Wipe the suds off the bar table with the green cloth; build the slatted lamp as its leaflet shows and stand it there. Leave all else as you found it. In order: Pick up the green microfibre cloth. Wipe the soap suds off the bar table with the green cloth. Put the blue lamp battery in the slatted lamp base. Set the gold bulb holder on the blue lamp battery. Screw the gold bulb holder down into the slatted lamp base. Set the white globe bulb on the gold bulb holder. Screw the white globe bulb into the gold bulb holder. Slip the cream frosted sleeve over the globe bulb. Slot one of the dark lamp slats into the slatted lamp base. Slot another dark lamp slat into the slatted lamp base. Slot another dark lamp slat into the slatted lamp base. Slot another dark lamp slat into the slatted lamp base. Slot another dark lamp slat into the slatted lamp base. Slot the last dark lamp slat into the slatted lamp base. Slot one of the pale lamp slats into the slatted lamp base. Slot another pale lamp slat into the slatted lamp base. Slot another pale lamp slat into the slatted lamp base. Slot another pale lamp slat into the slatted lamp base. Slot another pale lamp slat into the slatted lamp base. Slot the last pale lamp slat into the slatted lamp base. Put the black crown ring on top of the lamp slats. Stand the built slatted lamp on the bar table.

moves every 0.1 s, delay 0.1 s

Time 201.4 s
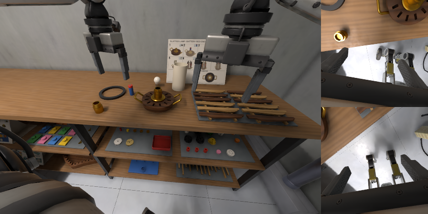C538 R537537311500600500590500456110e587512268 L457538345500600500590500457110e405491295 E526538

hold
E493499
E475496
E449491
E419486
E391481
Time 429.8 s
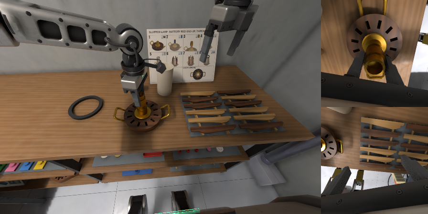C548 R547540343500600500591500542110e597507295 L479577327500600500481500402041e419504292 E495548

L500504500
L500504500
L501505500
L500500500
hold
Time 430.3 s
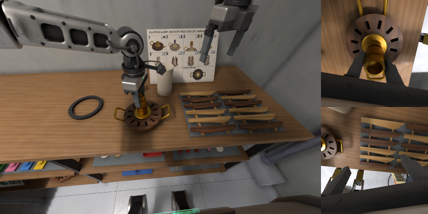C548 R547540343500600500591500542110e597507296 L479578328500600500481500402041e419505293 E495548

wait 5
L500501500
L500502499
hold
L500502499500505500500
L500502499500518500500
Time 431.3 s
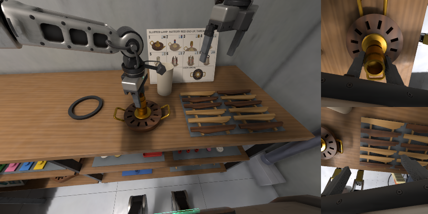C548 R547540343500600500591500542110e597507296 L479578328500600500480500402041e419505293 E495548

L500503499500530500500
L500502499500535500500
L500502499500535500500
L500503499500535500500
L500503499500536500500
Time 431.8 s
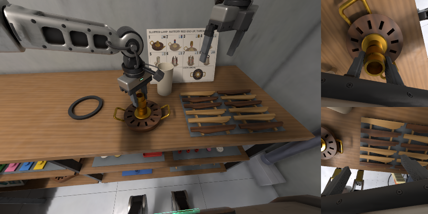C548 R547540343500600500591500542110e597507295 L479578328500600500436500423041e418507293 E495548

L500502499500536500500
L500502499500535500500
L500502499500535500500
L500503499500536500500
L500503499500536500500
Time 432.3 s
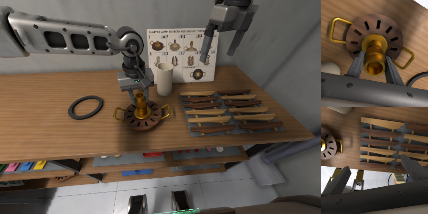C548 R547540343500600500591500542110e597507295 L479578328500600500401500484041e417511294 E495548

L499502499500535500500
L499502498500535500500
L499503498500535500500
L499503499500535500500
L499503499500536501500
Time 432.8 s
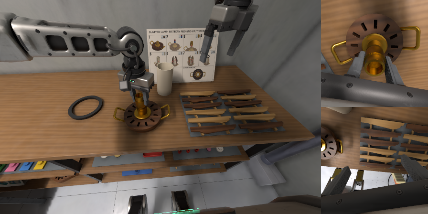C548 R547540343500600500591500542110e597507295 L479579328500600500412500548041e416513294 E495548

L499502499500536501500
L499502499500535500500
L498503499500535501500
L498503499500535501500
L498503499500535501500
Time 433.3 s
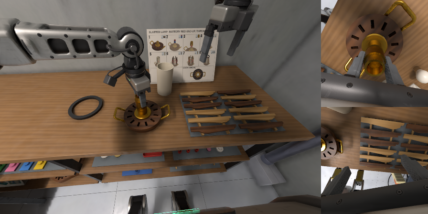C548 R547540343500600500591500542110e597507295 L479579328500600500454500589041e416515295 E495548

L498502499500535501500
L498503499500535501500
L498503500500536501500
L498503500500536501500
L498502500500535501500
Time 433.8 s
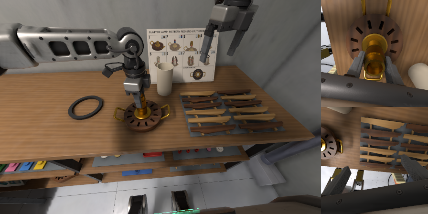C548 R547540343500600500591500542110e597507296 L480579328500600500517500599041e415517295 E495548

L498502500500535501500
L498503500500535501500
L498503500500535501500
L498503500500535501500
L498503500500535501500
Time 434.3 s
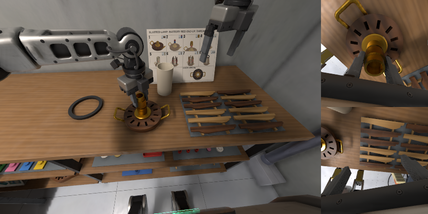C548 R547540343500600500591500542110e597507296 L480579328500600500573500568041e415519295 E495548

L499502500500535501500
L499502501500535501500
L499503501500536501500
L499503501500536501500
L499503501500535501500
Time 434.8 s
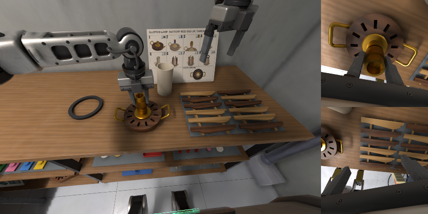C548 R547540343500600500591500542110e597507296 L480579328500600500600500502041e415521295 E495548

L499502501500535501500
L499502501500535501500
L499503501500535501500
L500503501500530500500
L500503501501517500500
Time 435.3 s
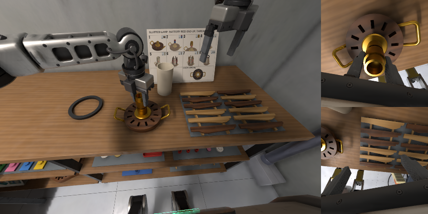C548 R547540343500600500591500542110e597507296 L479579327500600500581500442041e415522295 E495548

hold
hold
L500502500500500501504
hold
hold
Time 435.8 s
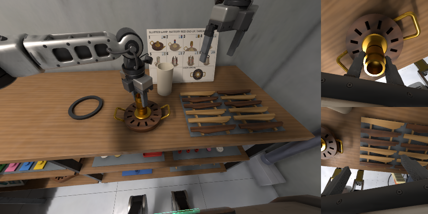C548 R547540343500600500591500542110e597507296 L479579327500600500576500435042e415523295 E495548

hold
L500503501501500500500
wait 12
L500500500500500500522
hold
hold
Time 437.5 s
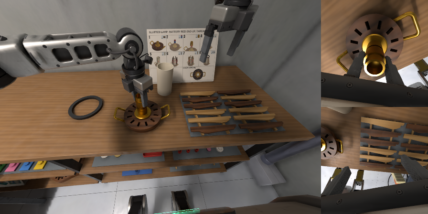C548 R547540343500600500591500542110e597507295 L479579327500600500576500435063e415523295 E495548

hold
hold
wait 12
L500500500500495500500
L500500500500483500500
L500500500500474500500
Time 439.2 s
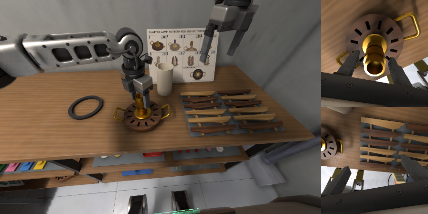C548 R547540343500600500591500542110e597507295 L479579327500600500578500437064e415522295 E495548

L500500500500470500500
L500500500500469500500
L500500500500469500500
L500500500500469500500
L500501500500469500500
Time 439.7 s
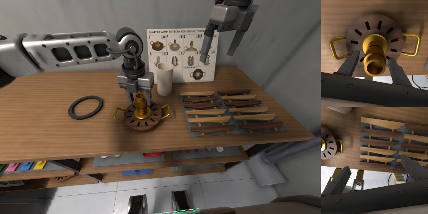C548 R547540343500600500591500542110e597507295 L479579327500600500600500492064e415522295 E495548

L500501500500470500500
L500500500500470500500
L500500500501469500500
L500500500501469500500
L500500500500469500500
